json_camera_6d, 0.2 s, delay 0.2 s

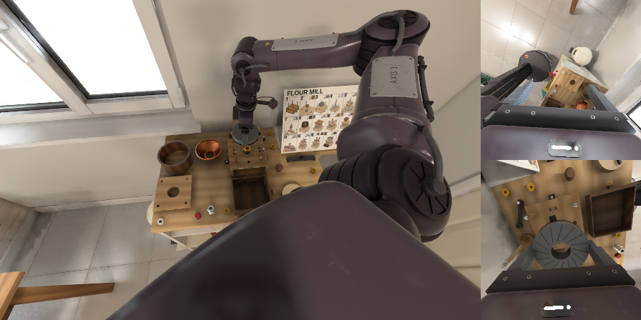R 19 -109 682, 0 56 83, -4 83 -56, 102. L -415 32 213, 0 56 83, -48 -73 49, 110. Base. Head -39 56. Camera 718, 0 -56 -83
{"right": {"position": [0.019, -0.109, 0.682], "rotation": [0.999, 0.031, -0.016, -0.035, 0.827, -0.561], "gripper": 0.102}, "left": {"position": [-0.415, 0.032, 0.213], "rotation": [-0.877, 0.401, -0.266, -0.481, -0.728, 0.488], "gripper": 0.110}, "base": [0.000, 0.000, 0.000], "head": [-0.677, 0.977]}

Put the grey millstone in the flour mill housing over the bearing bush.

{"right": {"position": [0.031, -0.079, 0.743], "rotation": [0.998, 0.049, -0.027, -0.055, 0.830, -0.555], "gripper": 0.091}, "left": {"position": [-0.416, 0.032, 0.213], "rotation": [-0.877, 0.401, -0.265, -0.481, -0.728, 0.489], "gripper": 0.110}, "base": [0.000, 0.000, 0.000], "head": [-0.677, 0.977]}
